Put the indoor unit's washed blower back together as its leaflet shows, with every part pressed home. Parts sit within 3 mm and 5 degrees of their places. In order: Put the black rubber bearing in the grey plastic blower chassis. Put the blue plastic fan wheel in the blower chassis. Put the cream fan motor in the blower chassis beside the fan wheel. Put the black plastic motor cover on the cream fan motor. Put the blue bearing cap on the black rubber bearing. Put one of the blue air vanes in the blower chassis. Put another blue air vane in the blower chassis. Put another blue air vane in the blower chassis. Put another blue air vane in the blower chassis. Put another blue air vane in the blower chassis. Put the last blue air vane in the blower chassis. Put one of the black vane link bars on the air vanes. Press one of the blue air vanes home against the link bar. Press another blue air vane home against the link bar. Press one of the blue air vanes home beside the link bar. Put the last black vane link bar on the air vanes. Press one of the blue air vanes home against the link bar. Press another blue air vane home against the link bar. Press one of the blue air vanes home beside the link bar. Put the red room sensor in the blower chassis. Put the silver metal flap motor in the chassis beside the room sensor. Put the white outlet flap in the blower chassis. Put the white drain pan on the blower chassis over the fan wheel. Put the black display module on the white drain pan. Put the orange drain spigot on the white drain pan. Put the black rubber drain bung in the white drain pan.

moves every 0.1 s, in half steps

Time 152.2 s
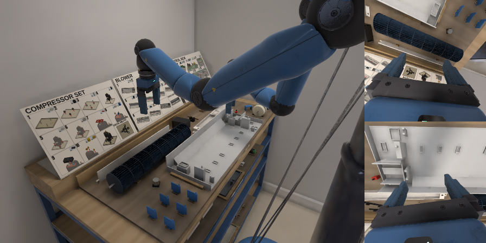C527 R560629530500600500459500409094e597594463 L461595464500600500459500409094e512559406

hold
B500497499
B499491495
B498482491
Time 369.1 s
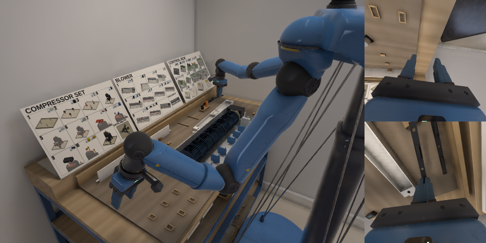C527 R563650637500600500436500577003e599586566 L444633379466593512444490418045e527625390

R500452500e500456500 L500452500e497456500
R500456500e500458500 L500456500e500458500
R500458500e500458500 L500458500e500458500
R500458500e500458500 L500458500e500458500
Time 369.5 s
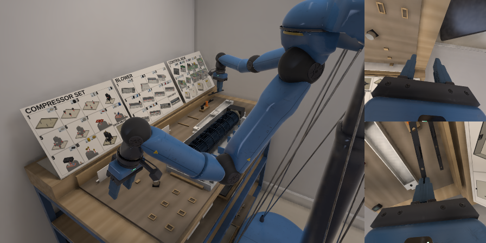C527 R563640637500600500436500577003e599577566 L444623379466593512444490418045e527616390

R500458500e500458500 L500460500e500460500
R500460500e500458500 L500460500e500460500
R502458499e500460500 L500458500e500460500
R502458499e500460500 L500458500e500460500
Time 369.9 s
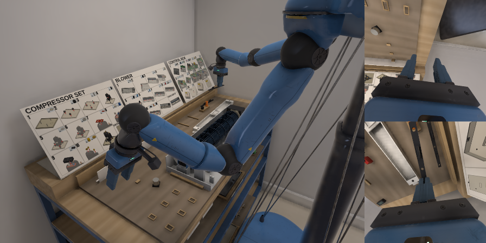C527 R563631637500600500436500577003e599567566 L444614379466593512444490418045e527607390

R500460500e500458500 L502458499e502460499
R500460500e498458501 L502460499e502460499
R500460500e500458500 L500462500e503460500
R502466499e500456500 L500466500e504462502
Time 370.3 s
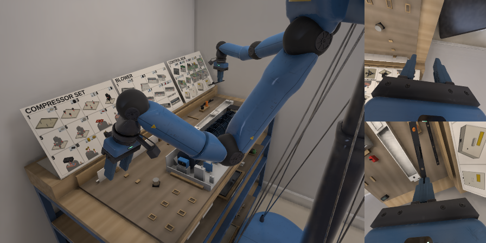C527 R563622637500600500436500577003e599558566 L444606379466593512444490418045e527597390

R500476500e498460501 L500476500e506468501
R500488500 L500488500
hold
hold
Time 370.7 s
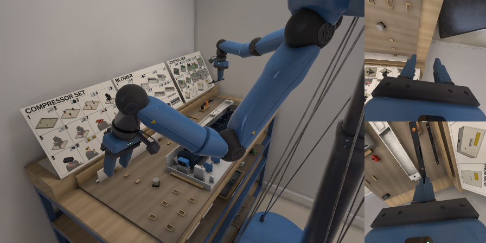C527 R563620637500600500436500577003e599553566 L444603379466593512444490418045e528593390

hold
hold
R498496480
R494494457500498500500
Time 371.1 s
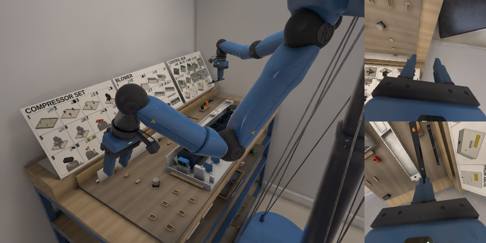C527 R563620634500600500436500577003e600557565 L444603379466593512444490418045e527593390

R495500435
R496502419500496500500 L500500497
R495506410
R491506411497496500500
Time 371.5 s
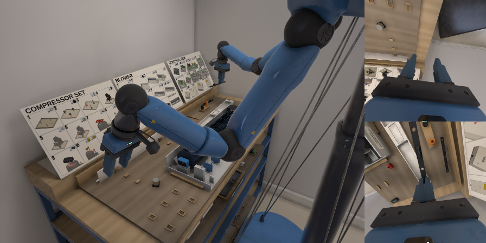C527 R562620617500600501434499576003e602576551 L444603379466593512444490418045e527593390

R492508413500496500500
R493510414504496502500
R491510415507496507500
R489504415511496509500
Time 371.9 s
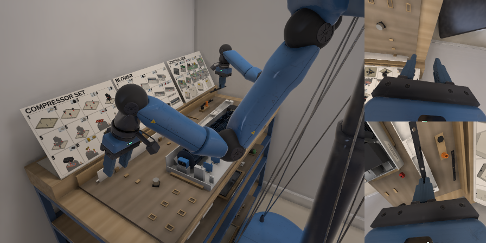C527 R560622598496600506432493573003e605590537 L444603379466593512444490418045e527593390

R487502413511496509500
R487502416510496510500
R487502416507494510500
R490502417505494507500
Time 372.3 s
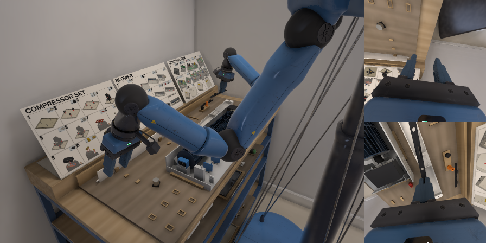C527 R557622579489598513430483570003e611599521 L444603379466593512444490418045e527593390

R490506417502496506500
R490508417502496506500
R490506414502496506500
R492504410499496506500
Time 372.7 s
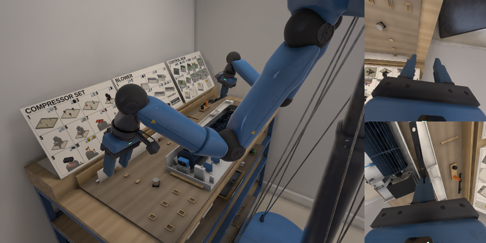C527 R555624560484598515429478567003e617604509 L444603379466593512444490418045e527593390

R493506411498496504500
R491508415498496504500
R491508415495494503500
R493508414494494502500
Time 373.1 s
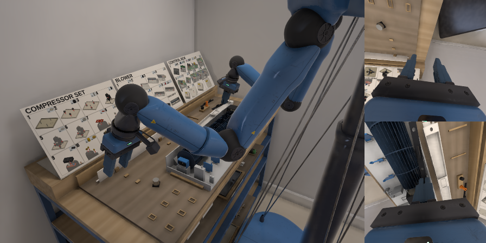C527 R553625541481597512427477565003e624607500 L444603379466593512444490418045e527593390

R493506414493496500500
R490504414493496500500
R490506414494496499500
R487508413494496499500
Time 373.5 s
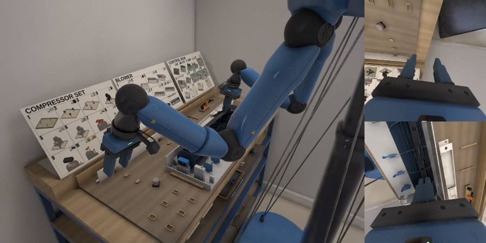C527 R551626522481598508425480564003e628607495 L444603379466593512444490418045e527593390

R486510412492496499500
R486512412492496499500
R487512413493496497500
R487514413493494497500
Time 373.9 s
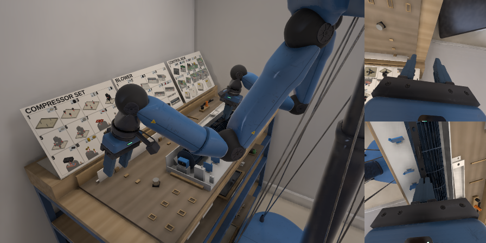C527 R548629502483598503423485562003e629608493 L444603379466593512444490418045e527593390

R487512413495496496500
R487510413495496496500
R487510413495496496500
R486512414497496495500
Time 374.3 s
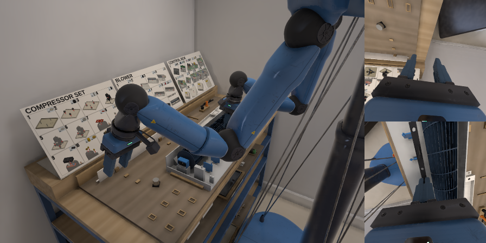C527 R546632483486599500421489560003e627607491 L444603379466593512444490418045e527593390

R483514421497496492500
R480516431497498490500
R478522442499500488500
R478526452499500488500
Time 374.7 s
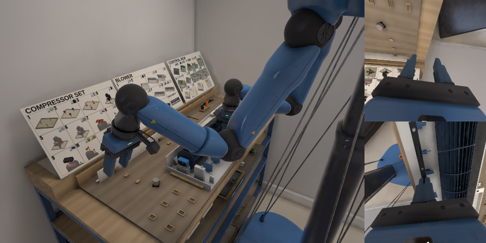C527 R542636469493600499420495559003e619606488 L444603379466593512444490418045e527593390

R482530461502500489500
R485532469502500489500
R492532481
R497530492
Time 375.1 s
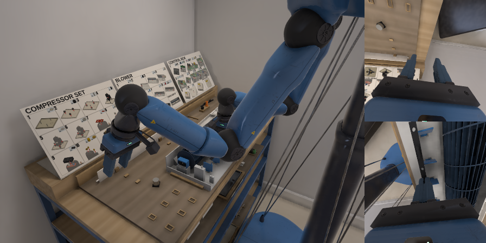C527 R539644462500600500419500559003e613604485 L444603379466593512444490418045e527593390

R499524498
R500516500
R501508502
hold
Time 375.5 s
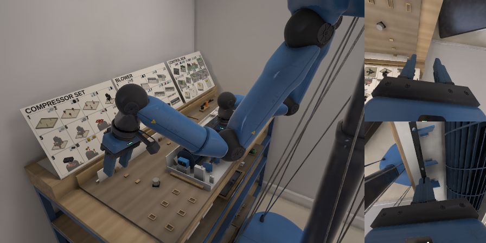C527 R539647463500600500419500559003e614605485 L444603379466593512444490418045e527593390

R500500500
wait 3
R500502500500498500500
R498504501
R498504501
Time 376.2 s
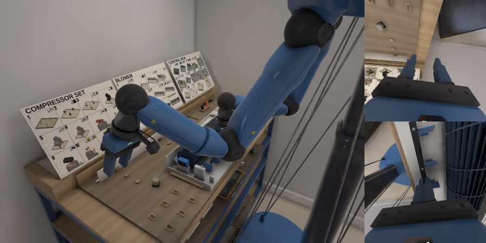C527 R539647462500600500419500559003e614605485 L444603379466593512444490418045e527593390

R500504500
R500506500
R500506500
hold
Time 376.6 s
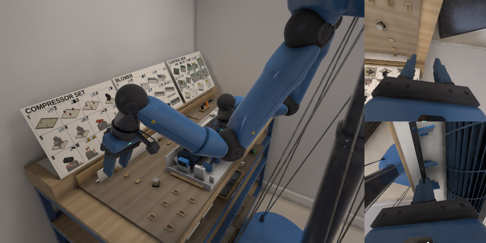C527 R538649463500600500419500558003e614605485 L444603379466593512444490418045e527593390

R500502500
R500504500
R500504500
R502504499
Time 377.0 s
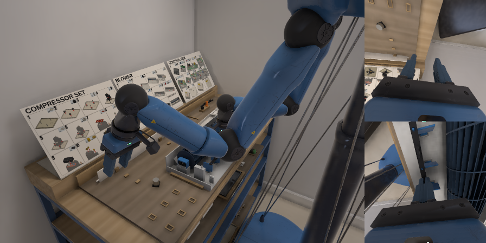C527 R538650463500600500419500559003e614605485 L444603379466593512444490418045e527593390

R502504499
hold
R501502502
R500504500
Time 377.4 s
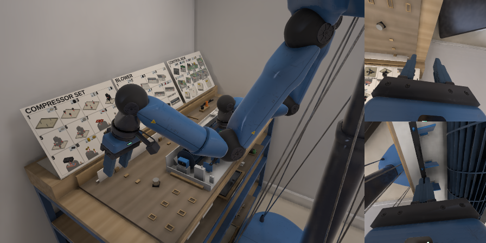C527 R538650463500600500419500558003e614605485 L444603379466593512444490418045e527593390

R500506500
R500500500
hold
hold
hold
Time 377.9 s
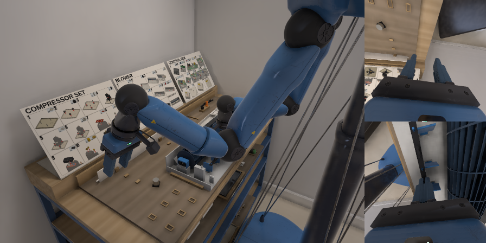C527 R538650463500600500419500559003e614605485 L444603379466593512444490418045e527593390

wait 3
R497500500
R497502500
R499504498
R502506499
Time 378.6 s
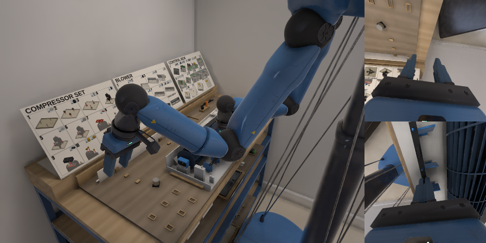C527 R538650462500600500419500559003e614605485 L444603379466593512444490418045e527593390

R502508499
R501510502
R501512502
R500500500
hold
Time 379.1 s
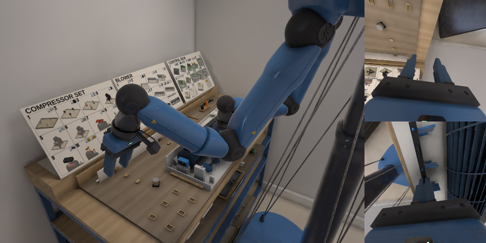C527 R538650462500600500419500558003e614605485 L444603379466593512444490418045e527593390

hold
hold
hold
hold
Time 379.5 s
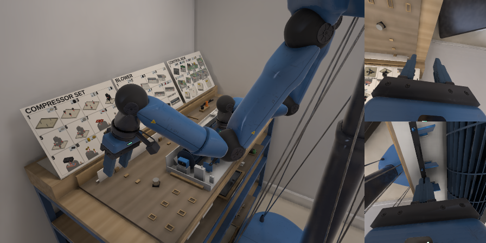C527 R538650462500600500419500559003e614605485 L444603379466593512444490418045e527593390

hold
R503506500
R503512500
R503520500
R501522502
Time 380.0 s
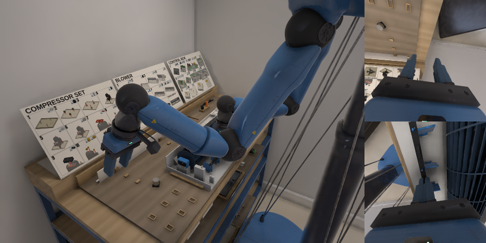C527 R538651462500600500419499559003e614604485 L445603379466593512444490418045e527593390

hold
hold
hold
R503520500
hold
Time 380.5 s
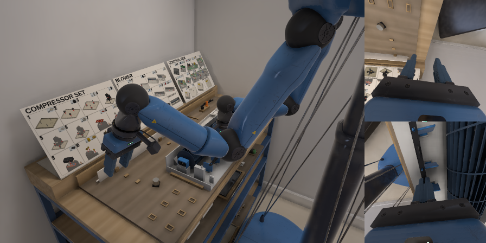C527 R538651462500600500419499559003e614605485 L445603379466593512444490418045e528593390

hold
R503518500
hold
hold
R498500501500500500519
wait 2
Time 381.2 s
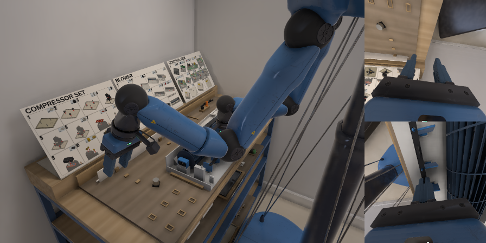C527 R538650462500600500419500558003e614605485 L444603379466593512444490418045e527594390

hold
hold
hold
R502496499
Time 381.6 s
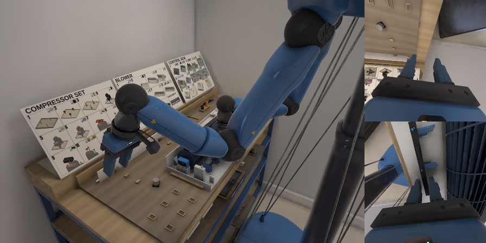C527 R538650463500600500419500559022e614605485 L444603379466593512444490418045e527593390

R504486499
R504470502
R499442508497500507500
R495424521495500513500
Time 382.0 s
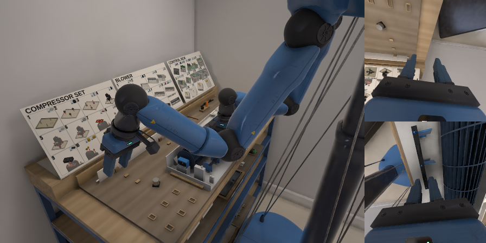C527 R538641464496600499419497558022e614605485 L444603379466593512444490418045e527593390

R496434547497500517500
R494454571498502518500
R490466583499504516500
R489470589502502513500
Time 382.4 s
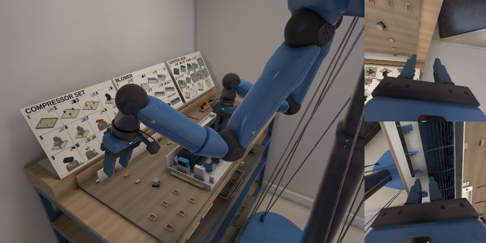C527 R536631479483599497421488560022e618606489 L444603379466593512444490418045e527593390

R487472593505502511500
R488476594506502505500
R488484594507502503500
R487490595506502501500
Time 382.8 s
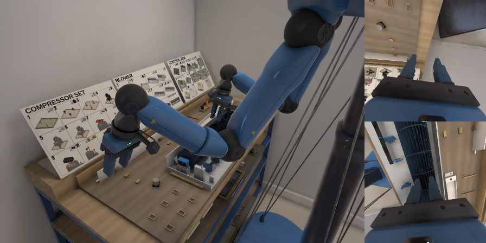C527 R533626500479598501422482560022e617606493 L444603379466593512444490418045e527593390

R487492595506502501500
R487494595507504500500
R484494595506504498500
R486494594505502497500
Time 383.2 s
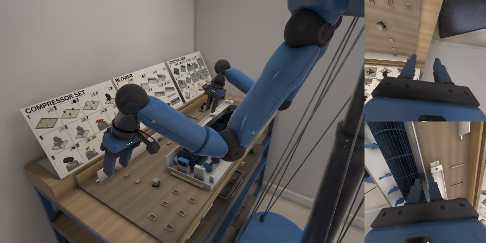C527 R530625521480598505423481561022e611604498 L444603379466593512444490418045e527593390

R487494593505502497500
R488492594505502497500
R487490593504502495500
R486490591500502493500
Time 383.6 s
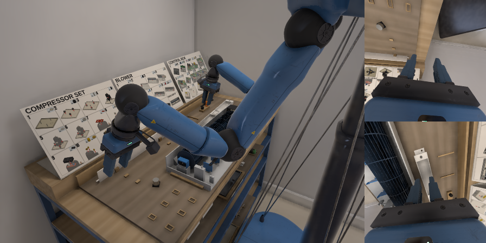C527 R527623542484598507423483562022e604600506 L444603379466593512444490418045e527593390

R487488588500502493500
R488486587499502491500
R491488587497502490500
R492490589495502486500
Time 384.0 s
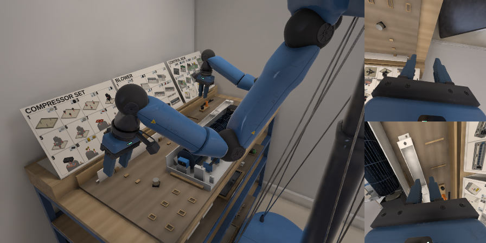C527 R525621559490599506423489563022e594593518 L444603379466593512444490418045e527593390

R495492589491502484500
R496494591491502484500
R492494592
R486490594499502498500
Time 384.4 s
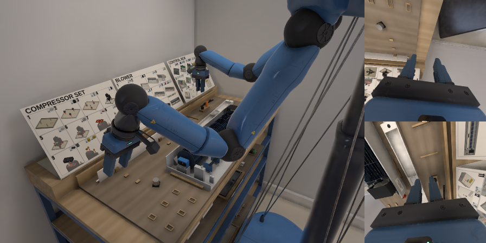C527 R523620582501600500423501564022e584579532 L444603379466593512444490418045e527593390

R484490592
R485492586
R487494571
R489494550
